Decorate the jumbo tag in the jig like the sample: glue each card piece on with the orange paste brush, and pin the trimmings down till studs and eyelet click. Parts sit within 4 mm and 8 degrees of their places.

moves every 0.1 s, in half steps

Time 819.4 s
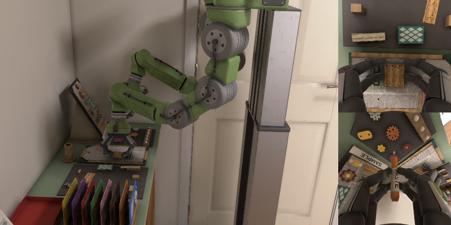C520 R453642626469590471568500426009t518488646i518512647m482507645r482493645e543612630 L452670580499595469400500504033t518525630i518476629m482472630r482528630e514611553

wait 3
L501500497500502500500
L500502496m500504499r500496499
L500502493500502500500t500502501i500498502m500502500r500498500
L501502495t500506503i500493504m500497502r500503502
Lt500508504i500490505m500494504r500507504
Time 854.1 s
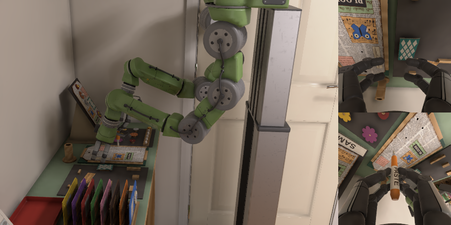C520 R448645598468590472567500426010t518487645i518513646m482506643r482495643e539612628 L436666568469595500499500400041t518528630i518472631m482471631r482528631e525617539

R509514495 L515504459
L511512472
L506508487
L504504495
hold
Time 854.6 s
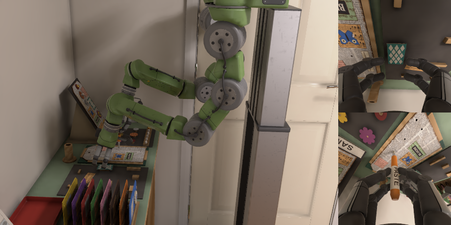C520 R448646598468590471567500426010t518487645i518513646m482506643r482495643e541613628 L437667563469595500499500400041t518528630i518472631m482471631r482528631e528618536

L502500499
Ri500478489
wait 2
R500508500 L499506498
R500516500 L497514495
R500514500 L500518496
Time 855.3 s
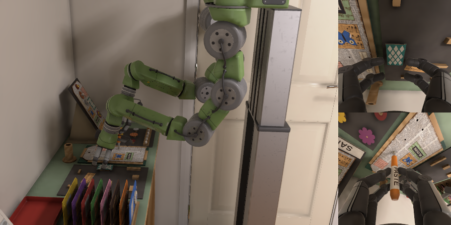C520 R448648598469590471568500426010t518487645i518513646m482506643r482495643e541613628 L437668562469595500499500400041t518528630i518472631m482471631r482528631e528618536

L502514496t500496500i500503500m500503500r500497500
L503508498t500493500i500505500m500505500r500495500
L500504500i500505500m500505500r500495500
R503498501 L498500501t500497500i500505500m500505500r500495500
R500492500 Lt500502500i500503499m500501500r500499500
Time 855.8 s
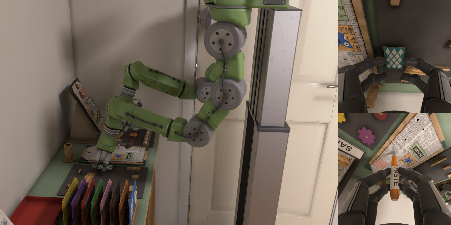C520 R448648598468590471567500426010t518487645i518513646m482506643r482495643e540613628 L437671562469595500499500400034t518524631i518474631m482476631r482524631e528619536

R488490500 Lt500500498i500506497m500503498r500497498
R475492501 Lt500499498i500506497m500503498r500497498
R468496501 Lt500496498i500506498m500505498r500495498
R469498500 Lt500495499
R481504500
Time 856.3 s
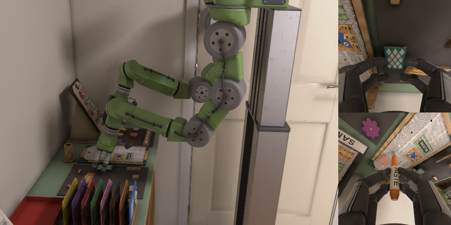C520 R441647598469591471567500426010t518487645i518513646m482506643r482495643e534612627 L437671562469595500499500400034t518525630i518476631m482481628r482518629e528619536

R494512501 Li500507498m500501500
hold
R503504501
hold
R502502499
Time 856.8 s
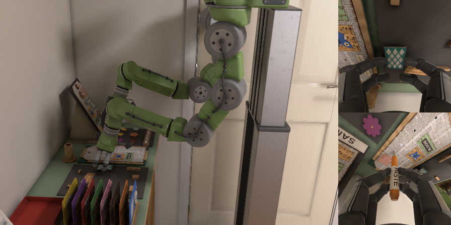C520 R440648599468590471567500426010t518487645i518513646m482506643r482495643e534613627 L437671562469595500499500400033t518525631i518476631m482482628r482517629e528619536

R502494499
R502486503
R499482522
R496482537
R498488532
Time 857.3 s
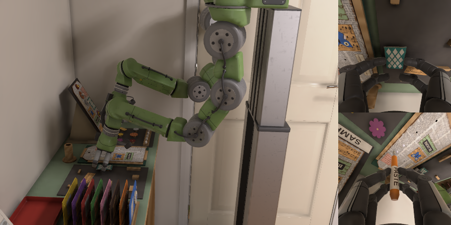C520 R440645602468590471567500426010t518487645i518513646m482506643r482495643e533612628 L437671562469595500499500400033t518525631i518476631m482482628r482517629e528619536

R498494513
hold
hold
hold
hold
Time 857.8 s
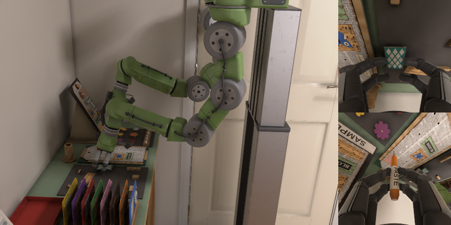C520 R439645604468590471567500426010t518487645i518513646m482506643r482495643e533612628 L437671562469595500499500400033t518525631i518476631m482482628r482517629e528619536

R506490515 L502490499
R512484532 L501480502
R519484556 L501474506
R522488573 L504478514
R527494580 L507484535
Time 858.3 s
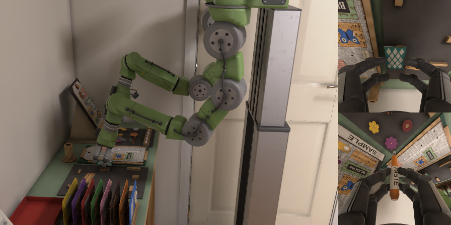C520 R443642616468590471567500426010t518487645i518513646m482506643r482495643e535611630 L437667564469595500499500400033t518525631i518476631m482482628r482517629e528618536

R526496578 L508492560500502500500
R523498570 L511500584
R518498561 L513504597500502500500
R514498547 L514504601
R510498536 L514504601502504499500
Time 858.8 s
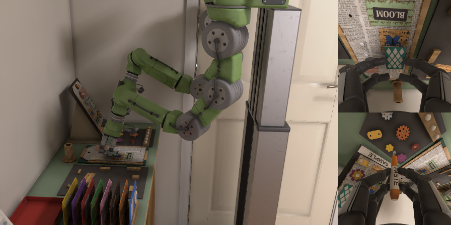C520 R448642632468590471568500426010t518487645i518513646m482506643r482495643e538611632 L440667587469595500497499400033t518525631i518476631m482482628r482517629e524617543

R507498519 L514504590
L513504572
L509510546
L506516526
L504512511
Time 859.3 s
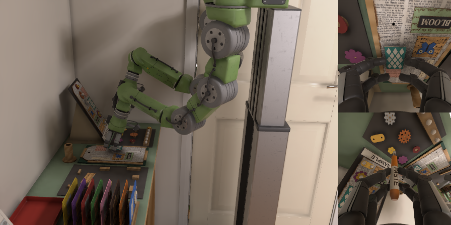C520 R448642634468590471567500426010t518487645i518513646m482506643r482495643e538610632 L442670601470595501496499400033t518525631i518476631m482482628r482517629e520615551

L503504501
L501498497
hold
hold
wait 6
L504500500501502502500
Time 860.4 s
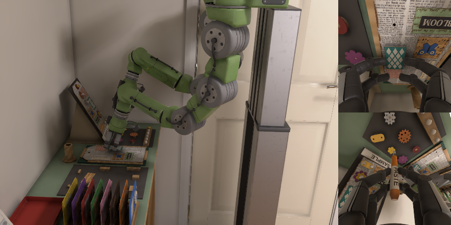C520 R448642634468590471567500426010t518487645i518513646m482506643r482495643e538610632 L442670601470595501496500400033t518525631i518476631m482482628r482517629e520615551

L504502500t500496498i500505498
L504504500t500499499i500502499
Lt500501500i500499500m500499500r500501500
L502502499t500502500m500498500r500502500
Lt500503500i500497500m500497500r500503500
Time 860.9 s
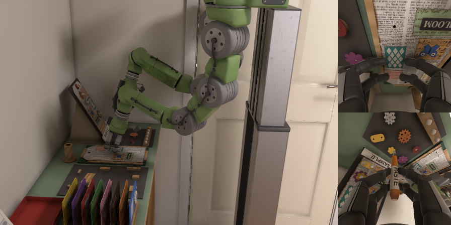C520 R448642634468590471567500426010t518487645i518513646m482506643r482495643e538610632 L442671601469595502495500400034t518526631i518475631m482482628r482518629e520616550

Lt500505500i500494500m500491501r500509501
Lt500505500i500492500m500489501r500511501
L502498499i500494500m500491502r500509502
Lt500501500i500496500r500506501
hold
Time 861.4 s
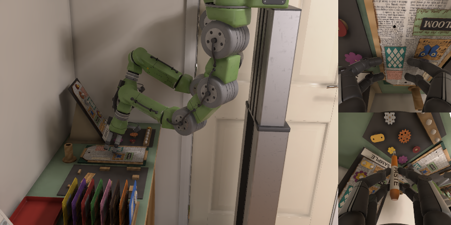C520 R448642634468590471567500426010t518487645i518513646m482506643r482495643e538610632 L442671601469595502495500400048t518531631i518467631m482470630r482530630e520616550

Li500501500m500499500
L502496499m500499500
L502484499
Ri499479490 L501472497500498500500t500499500i500502500m500503500r500497500
L499472482499488498500t500497500i500504500m500505500r500495500
R503498493 L496482463499474494500t500494500i500505500
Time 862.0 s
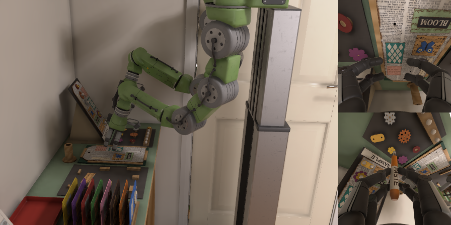C520 R448642634468590471567500426010t518487645i518513646m482506643r482495643e538610632 L442667600469595501498500400044t518530631i518470631m482472630r482529630e520615550

R511498472 L491494438501458490500t500494500i500505500m500504500r500495500
R520498448 L485500420503444489500t500499500i500502499m500501500r500499500
R529500424 L484502407502436487500t500499499i500505498m500505499r500496499
R535500410 L484498407503432486500t500499500i500502500m500501500r500499500
R538502400 L484498403506430487500t500499499i500503499m500503499r500497499
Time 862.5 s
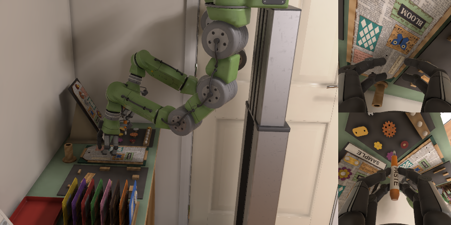C520 R453642620468591472567500426010t518487645i518513646m482506643r482495643e545611629 L439667580482598491545500411033t518525630i518476630m482477630r482524630e516614547

R538504400 L486502402507430489500t500499501i500500501m500499501r500500501
R540504399 L486502402508432490500
R541502401 L483502405509432492500r500501501
R542504403 L481502406509432492500
R541504405e506508510 L482504408510434494500e484494484
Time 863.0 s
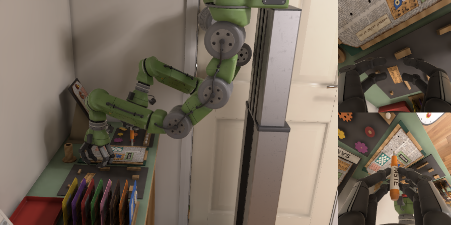C520 R463643595468591472567501426010t518487645i518513646m482506643r482495643e554611631 L434667555496600493589500454032t518524631i518476631m482476631r482524631e511613540

R535504414 L483502417511440496500e482494469
R529502427 L486502427510448497500t500500499e485498471
R520512451 L492506447506462499500
R513516471 L497514464503476501500
R507512489 L500510484501488502500
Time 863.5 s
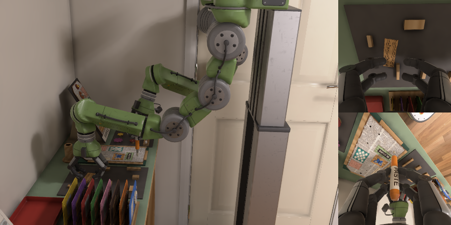C520 R469645579468591472567501426010t518487645i518513646m482506643r482495643e553613632 L431669540501600500600499492032t518524630i518476631m482476631r482524631e508613533

hold
L501498502
hold
R502500499
hold
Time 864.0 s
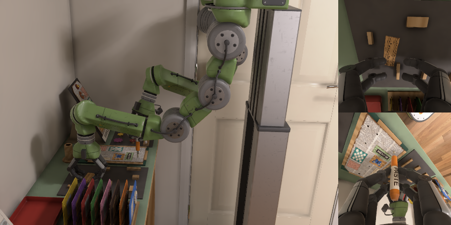C520 R469646578468590471567500426010t518487645i518513646m482506643r482495643e553613633 L431670539500600500600500495032t518524630i518476631m482476631r482524631e508613533

hold
hold
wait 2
R502500503
hold
hold
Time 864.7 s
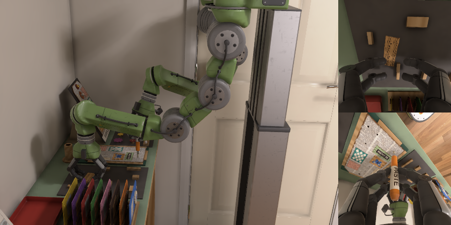C520 R469646578468590471567500426010t518487645i518513646m482506643r482495643e553613633 L431670539500600500600500495032t518524630i518476631m482476631r482524631e508613533

hold
L501484502
L502470503500504500500
L499472503502526499500
L499486503506550499500
L498496501506566499500
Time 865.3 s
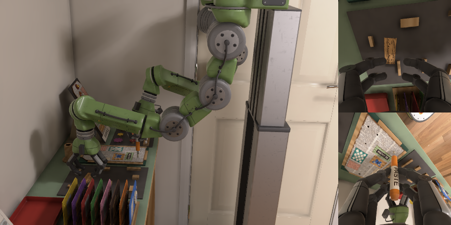C520 R470646578468590471567500426010t518487645i518513646m482506643r482495643e553613633 L430666539500600502597500477032t518524630i518476631m482476631r482524631e507612533

L500500500507572496500
L500498500507574496500
L501498502507574496500
L499500503505576497500
L498500501504576495500
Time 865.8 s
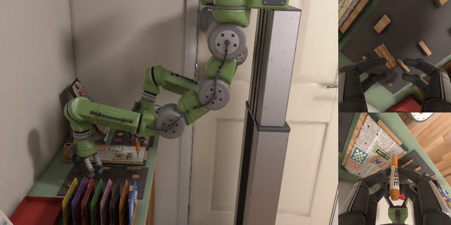C520 R469646578468590471567500426010t518487645i518513646m482506643r482495643e553613633 L430666540506600505563500423032t518524630i518476631m482476631r482524631e503609532

L498500501503574493500
L499500503503572493500
L498498504503574493500
L498500504500574493500
L498500504499574494500
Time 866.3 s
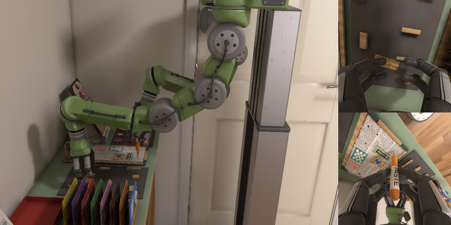C520 R469646578468590471567500426010t518487645i518513646m482506643r482495643e553613633 L430666540515599501502500400032t518524630i518476631m482476631r482524631e498604534

L498500504499574494500
L498500504499574494500
L499502505499574494500
L499502503497574495500
L499500503495574496500
